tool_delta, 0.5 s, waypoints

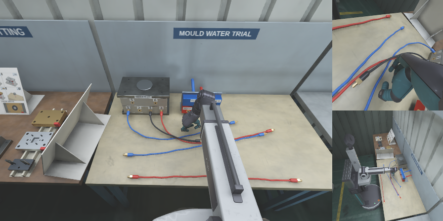R 148 769 534, 27 96 2, -93 27 -24, 15, tips 17 24 104, 17 71 105, 6 36 86, -9 31 78, -18 32 70. Base. Camera 822, 0 75 66, 100 0 0

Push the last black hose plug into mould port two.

R512487506501498447499t500499500i500500500m500500500r500499499l500500500 B500500500
